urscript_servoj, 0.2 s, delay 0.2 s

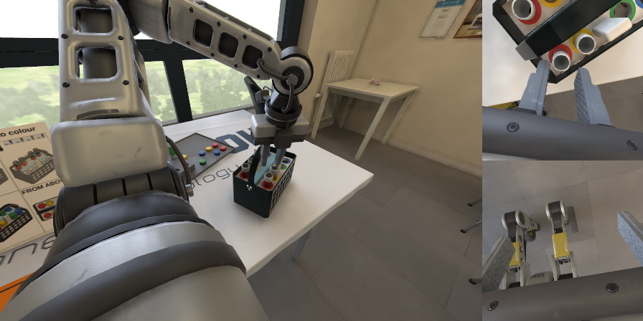R joints 107 49 -70 112 -65 115 -109, 351 -198 1047, 0 0 -100, 0 -100 0, 110. L joints -7 131 13 128 -65 71 109, 330 318 950, 7 16 -99, 92 -40 0, 28. Torso joints 303. Base. Head 58 36. Camera 86 74 1192, 43 69 -59, 85 -53 0
servoj([1.8715, 0.8540, -1.2203, 1.9499, -1.1370, 2.0125, -1.9107]) # right
rq_move(0) # right
servoj([-0.1281, 2.2886, 0.2272, 2.2405, -1.1269, 1.2459, 1.9034]) # left
rq_move(191) # left
set_torso([0.303])
set_base([0.000, 0.000, 0.0000])
set_head([1.0116, 0.6266])

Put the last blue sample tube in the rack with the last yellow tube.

servoj([-0.0119, 2.2905, 0.2547, 2.1783, -1.0304, 1.3774, 1.8040]) # left
rq_move(168) # left
set_head([1.0103, 0.6270])
